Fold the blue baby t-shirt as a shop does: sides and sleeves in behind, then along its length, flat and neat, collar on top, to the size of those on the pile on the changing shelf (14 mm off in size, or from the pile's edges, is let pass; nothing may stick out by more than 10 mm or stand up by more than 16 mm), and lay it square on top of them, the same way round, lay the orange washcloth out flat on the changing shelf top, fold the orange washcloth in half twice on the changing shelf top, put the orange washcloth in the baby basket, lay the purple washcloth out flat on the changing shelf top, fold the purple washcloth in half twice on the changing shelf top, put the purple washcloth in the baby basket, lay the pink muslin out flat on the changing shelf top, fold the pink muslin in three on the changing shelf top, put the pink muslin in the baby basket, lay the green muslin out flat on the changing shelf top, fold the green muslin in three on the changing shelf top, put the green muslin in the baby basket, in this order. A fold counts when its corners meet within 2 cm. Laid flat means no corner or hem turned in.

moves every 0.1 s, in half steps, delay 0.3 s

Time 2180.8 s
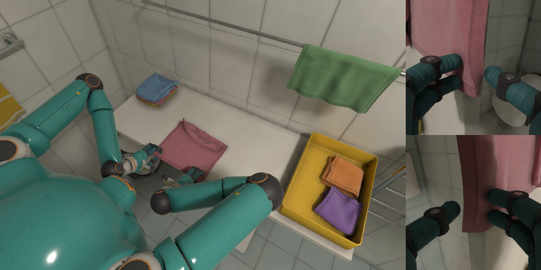C552 R493702353541564565534423554024t500479646i512520647m488520647e535632308 L449702379541564565466577446021t500519645i512481646m488481646e401630403

R501496502t500503499i500497499m500496499 Lt500493498i500506498m500506498e506486498
Rt500508497i500494497m500493497 Lt500489496i500509497m500509497
Rt500511496i500491497m500491497 Lt500488496i500509497m500509497
Ri500493498 Lt500493497
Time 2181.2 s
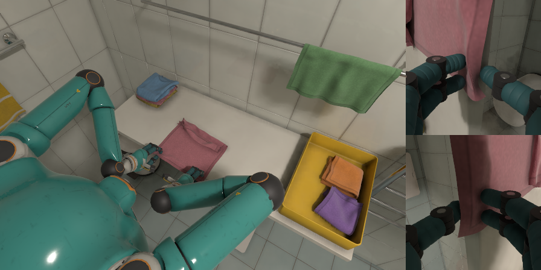C552 R493701354541564565534423554012t500485645i512514647m488514647e536631308 L449701380541564565466577446013t500515645i512486646m488485646e403625402

Rt500504498i500496499 Lt500497499i500503499m500503499
Rt500502499i500496499 L500500500
R499500498498500501500t500501500i500497499 L500498500498500501500i500504499
R499500498495500504500t500504499i500494499m500493498 L500496500496500501500t500494497i500506498m500506498
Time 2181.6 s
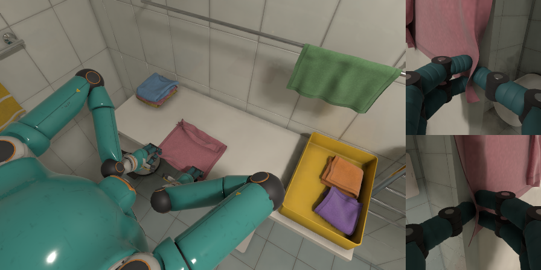C552 R493701354541564565534423554000t500494642i512509645m488510645e536631308 L449701380541564565466577446000t500507643i512491645m488491645e403625402

R499498498495500504500t500507497i500493497m500491497 L500496500494500502500t500491496i500508497m500507498
R500498497494500502500t500508497i500493498 L500496500495500504500
R500498497494500502500i500493497m500491497 L502496499495500504500i500508497m500507497
R500498500495500504500i500493497 L500496500m500508497
R500498500t500508496i500492497m500491496 L500496500498500501500
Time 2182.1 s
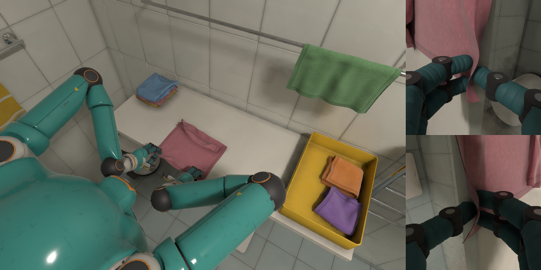C552 R493700354540566564535425556000t500495642i512507645m488508645e536630307 L449700380540566564465575444000t500507643i512491645m488491645e402623403

Rm500491496
Lt500490496i500509497
hold
hold
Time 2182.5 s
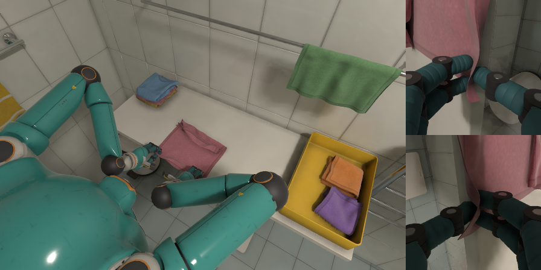C552 R493700353538568562536427558000t500495643i512507645m488507645e537628307 L449699380539568562464573442000t500507643i512492645m488492645e401621403

Lm500508497
Lt500489495i500510496m500509497
hold
R502492503497500502500 L501494502497500502500
R506474508489500506500 L503474508489500506500
R508456514485500510500 L508456514483500508500
R509450518486498511500 L511450520482502507500
R515450522489496512500 L513452523484504505500m500509496
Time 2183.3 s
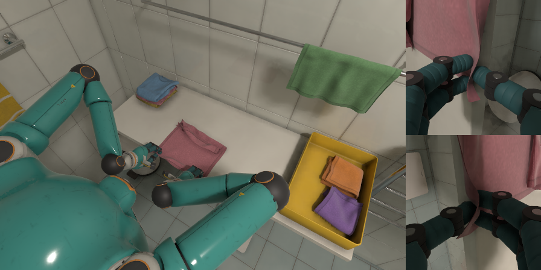C552 R494697354537571560538430560000t500495643i512506645m488507645e538625305 L449697380537571560462570440000t500507644i512492646m488492646e399618403

R518450526489496512500 L517452528484504505500
R519452531490496513500 L519452531484504505500
R521452532490496513500 L518452532484504502500
R518454529489496512500 L517454530485504504500
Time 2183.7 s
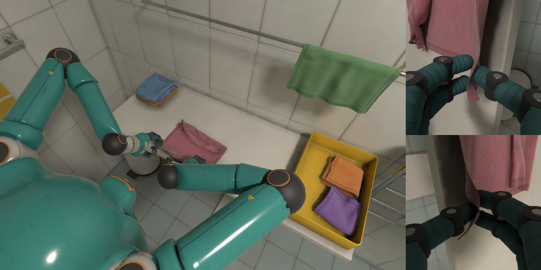C552 R496687358530579553542439567000t500495643i512506645m488507645e541612299 L452687385535580550458561433000t500507644i512492646m488492646e388603404

R516456526492498509500 L517456528488502504500
R516456526494500505500 L516456526492500503500
R514456524494500505500e493466495 L514458524494500502500e484470487
R514456524494500505500 L513458523492500503500
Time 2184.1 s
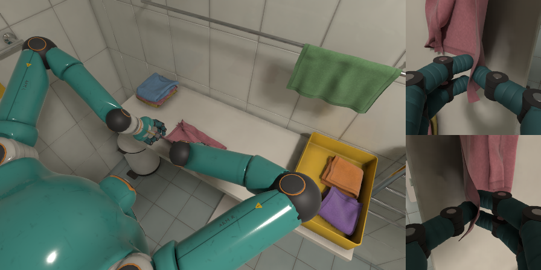C552 R500678364522585548545447572000t500495643i512506645m488507645e543605294 L456678390533585541454553428000t500507644i512492646m488492645e380596402

R513460523495500504500 L513458523494500505500
R513460523494500502500 L515458522495500504500
R515460522492500503500 L515460522495500504500
R512458521494500505500 L513460523494500505500
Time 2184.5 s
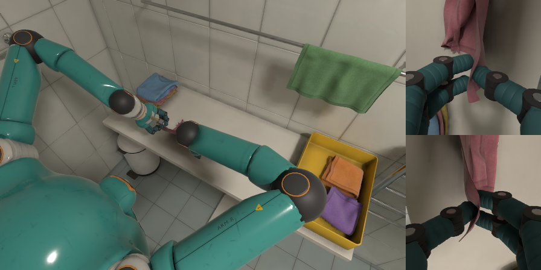C552 R503668369519588544547453575000t500495643i512506645m488507645e541597292 L459668396531588536453547425000t500507644i512492646m488492645e376589400

R513458520495500504500 L513458523492500503500
R515458522494500502500 L512456521494500502500
R514456524494500502500 L513456523495500504500
R514454524497500502500 L513454523495500504500
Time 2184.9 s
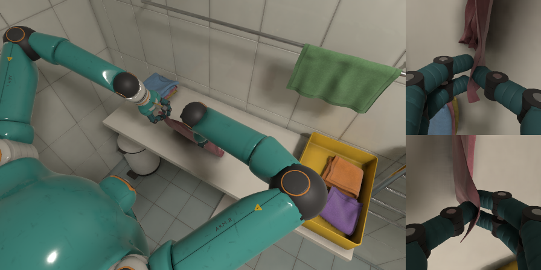C552 R505660373516590540548458577000t500495643i512506645m488507645e540595292 L462660399529590532452543424000t500507644i512492646m488492645e375587399

R515454522497500502500 L514456524
R515454522497500502500 L514454524497500502500e508482491
R513454523496500501500 L513454523497500502500
R512454521496500501500e483480511 L511454520497500502500
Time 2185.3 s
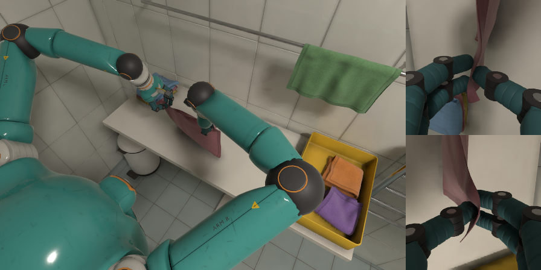C552 R509650379514592536549462578000t500495643i512506645m488507645e538591294 L465649405527592529451538422000t500507644i512492646m488492645e375584397

R511454517497500502500 L508454517497500502500
R508454514497500502500 L508452514497500502500
R507458509 L507458509
R506454508 L505456509
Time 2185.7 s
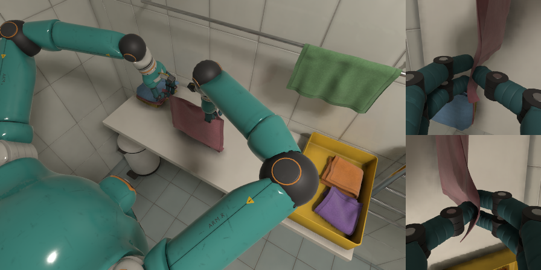C552 R511639383512593534550465579000t500495642i512506645m488507645e535588296 L467639409525593526450535421000t500507644i512492646m488492645e378580395

R505456506 L503456508
R503456508 L502456506
R502458506 L502458506
R502458503 L502458506500498500500
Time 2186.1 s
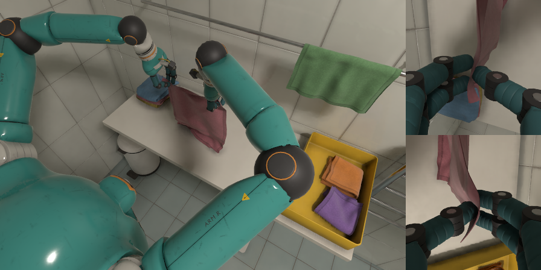C552 R513631384512594533550466580000t500495642i512506645m488507645e533586297 L469631411524594525450534421000t500507644i512492646m488492645e379579394

R502458503 L502458503
R502464503 L501464502
R501480502 L500480500
R500494500
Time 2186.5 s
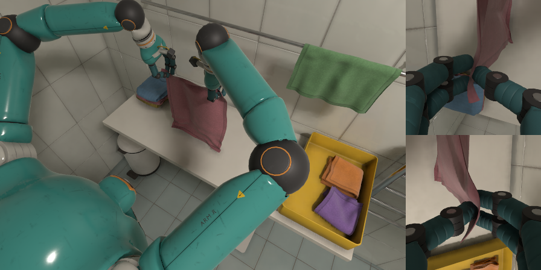C552 R513622385512594533550466580000t500495642i512506645m488507645e531583298 L469622412524594525450534420000t500507644i512492646m488492645e380577393

hold
hold
hold
hold
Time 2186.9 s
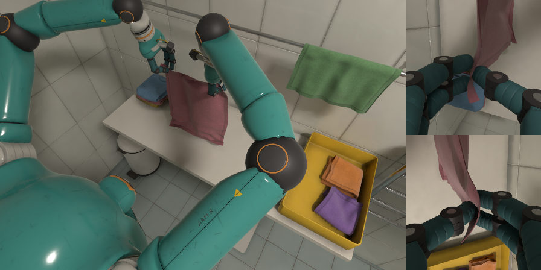C552 R513618386512594533550466580000t500495642i512506645m488507645e529581298 L469618412524594525450534420000t500507644i512492646m488492645e381575392

hold
hold
hold
hold
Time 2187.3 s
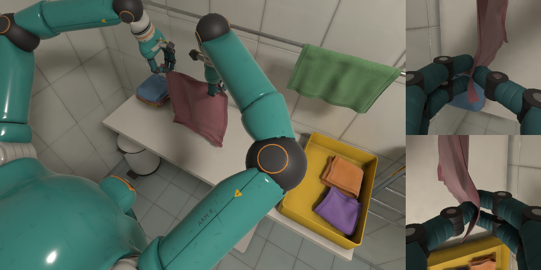C552 R513618386512594533550466580000t500495642i512506645m488507645e529581298 L469618412524594525450534420000t500507644i512492646m488492645e381575392

hold
hold
hold
hold
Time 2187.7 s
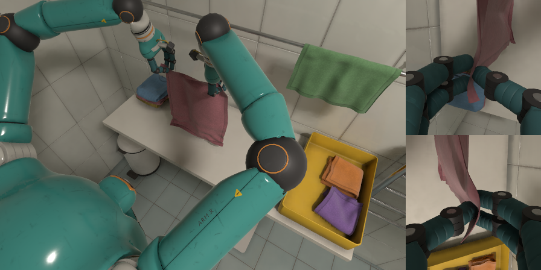C552 R513618386512594533550466580000t500495642i512506645m488507645e529581298 L469618412524594525450534420000t500507644i512492646m488492645e381575392

hold
hold
hold
hold
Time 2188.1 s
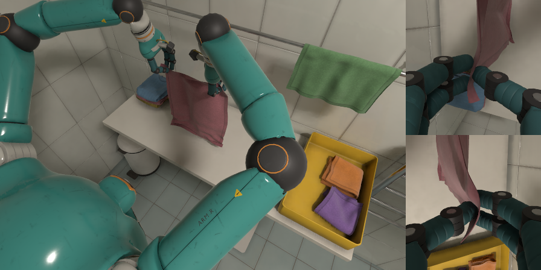C552 R513618386512594533550466580000t500495642i512506645m488507645e529581298 L469618412524594525450534420000t500507644i512492646m488492645e381575392

hold
hold
hold
hold
